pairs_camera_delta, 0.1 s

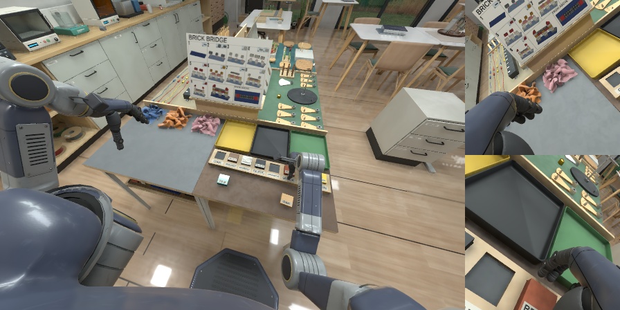R 269 67 728, 1 62 78, 28 -75 60, 72, tips 15 2 124, 24 88 125, 6 91 125, -10 41 60, -22 40 54. L -306 -70 478, 0 63 78, -26 75 -61, 96, tips 15 12 123, 21 -106 124, 4 -106 125, -13 -107 122, -28 -104 102. Base. Head 15 51. Camera 648, 0 -62 -78

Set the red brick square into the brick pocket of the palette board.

R: position x=-1 y=+2 z=+1 rotation rx=+0.1 ry=-0.1 rz=-0.1 grip=+1 thumb thumb_x=+1 thumb_y=-3 thumb_z=-1 index index_x=+0 index_y=-1 index_z=+0 middle middle_x=+0 middle_y=-2 middle_z=+0 ring ring_x=+0 ring_y=+0 ring_z=+4 little little_x=+0 little_y=+0 little_z=+1 | L: position x=+0 y=+0 z=+0 rotation rx=+0.1 ry=-0.1 rz=+0.0 | base forward=+0 left=+0 turn_left=+0.0
